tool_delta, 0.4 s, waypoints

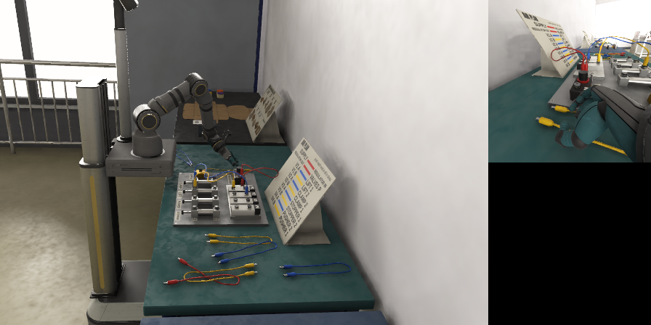R 16 795 1864, 74 67 4, 5 0 -100, 12, tips 14 22 91, 14 57 92, 5 36 63. Base. Camera 832, 2 39 92, 100 -6 0

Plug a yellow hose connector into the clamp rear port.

R499500509499500500499t500500500i499500500m500500500 B500500500
